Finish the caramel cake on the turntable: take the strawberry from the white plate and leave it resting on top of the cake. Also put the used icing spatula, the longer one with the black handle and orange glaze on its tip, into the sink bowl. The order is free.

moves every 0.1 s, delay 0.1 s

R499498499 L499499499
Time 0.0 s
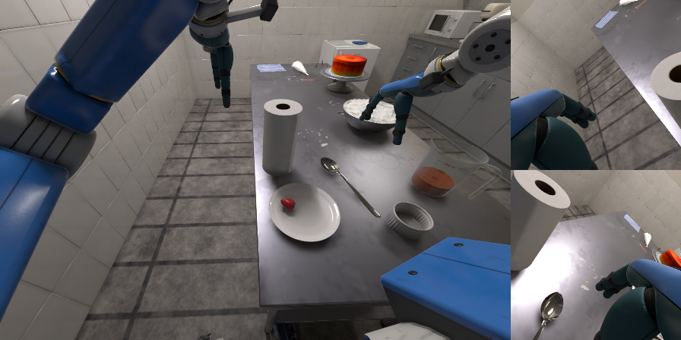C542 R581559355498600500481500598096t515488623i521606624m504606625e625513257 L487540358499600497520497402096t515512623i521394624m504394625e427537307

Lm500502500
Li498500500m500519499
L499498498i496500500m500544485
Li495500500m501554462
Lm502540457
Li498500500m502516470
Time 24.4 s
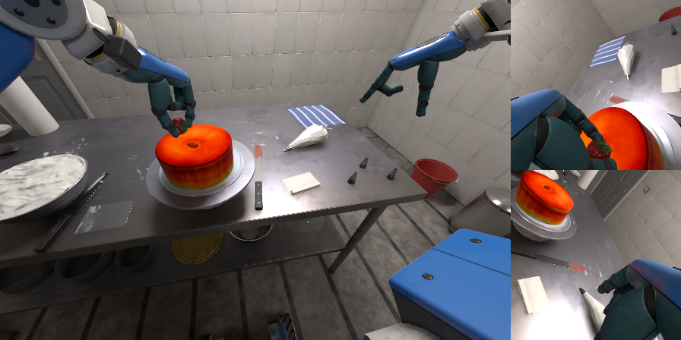C542 R581545355499600499422500563071t515488623i516604624m506544578e628525271 L468547332497600498460497408012t516472624i516434625m507455563e389539285

Rm500499496
hold
R492503496500499500500m500500499 L498499502
R482510492500497500500 L497500506
R470517487500494500500 L496502511500499500500
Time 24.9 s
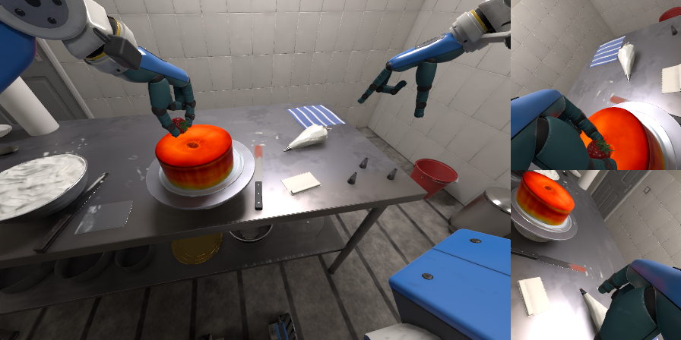C542 R579546355499600499421500562072t515488623i515606624m506543574e628525271 L467547332497600498460497408012t516472624i516434625m507455563e389539285

R461521484500493500500 L496502515500498500500
R457524483500492500500 L496502517
R457525483500492500500 L496502518501498500500
R457526483501492500500 L496504518
R455526483501492501500 L496506518
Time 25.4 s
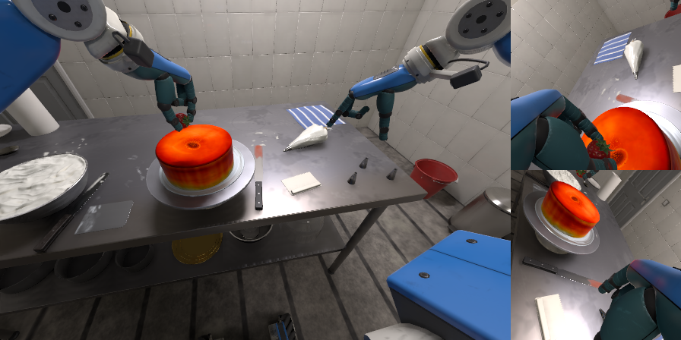C542 R558559347500600499414500550072t515488623i515606624m506543574e628527273 L466549342497600498463497407012t516472624i516434625m507455563e391540287

R455526484500491501500 L496508516500498499500
R455527484500491500500 L496510515
R456530484500492500500 L497513513
R459532484500492500500 L498515510501499500500
R463535486500493501500e491523526 L498517507
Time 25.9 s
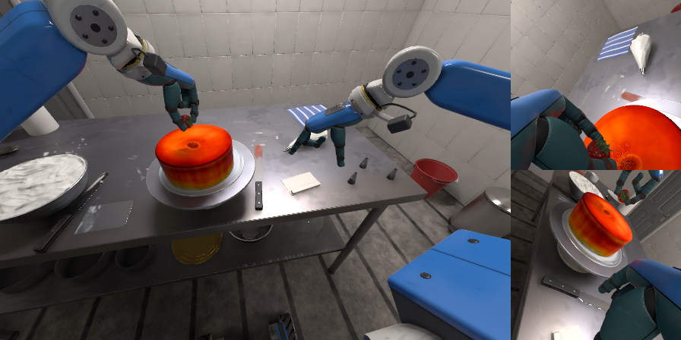C542 R538573340500600498408500539072t515488623i515606624m506543574e627536284 L465554349498600498465497406012t516472624i516434625m507455563e392543288

R467538488500495501500 L499518504
R474537492 L499516502
R481533496 L500513500
R488526498 L500510499
R492519499 L500506498
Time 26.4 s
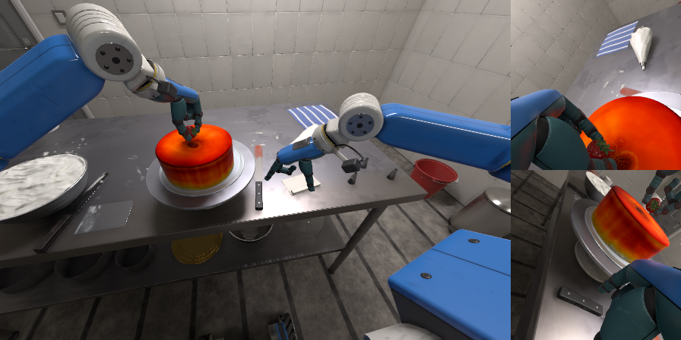C542 R524592337499600498406500533072t515488623i515606624m506543574e622548295 L465563351497600499465498406012t516472624i516434625m507455563e392548288

R495512499 L500503498
R497508500 L499502498
R498505500 L499501498
R499503499
L500499499
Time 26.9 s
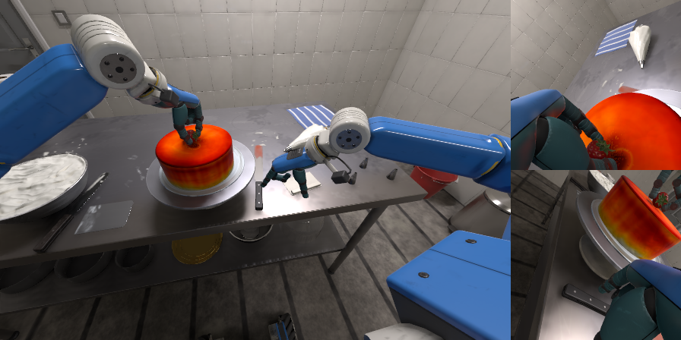C542 R523597337499600498406500533072t515488623i515606624m506543574e621551297 L465565351498600499465498406012t516472624i516434625m507455563e391549288

L500499499
R499499499
hold
hold
R500498499 Lt501494499i500506499
Lt500499500i500501500
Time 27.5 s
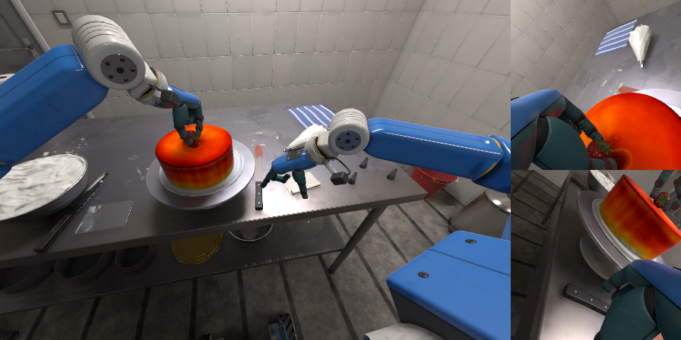C542 R523597337499600498406500533072t515488623i515606624m506543574e621551297 L465565351498600499465498406012t516472624i516434625m507455563e391549288

Lt500502500i500499500
Lt500504500i501497500
Lt500507500i500494500m500500501
Lt500514500i500485500m500501505
Li499488500m500500506
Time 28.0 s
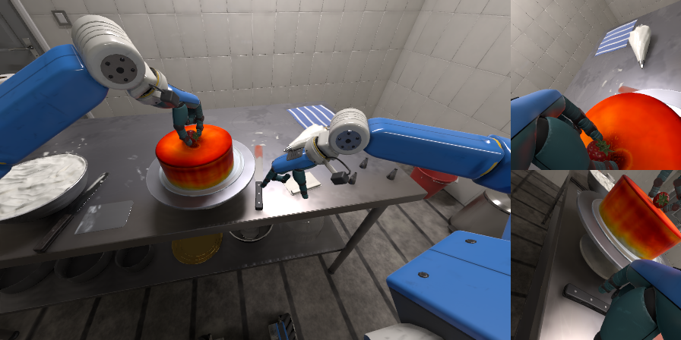C542 R523597337499600498406500533072t515488623i515606624m506543574e621551297 L465565351498600499465498406018t516476624i516430625m507455563e391549288

Lt499507500m500500506
Lm500500506
hold
L499498498m500500503
L499494499
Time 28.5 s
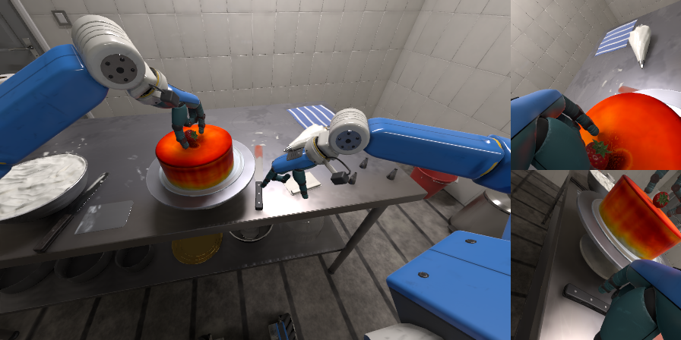C542 R523597337499600498406500533072t515488623i515606624m506543574e621551297 L465565351498600499465498406035t515488624i515419625m507456573e391549288

L500489499
L500480499
L500472497
L498462494
L496461486500502500500
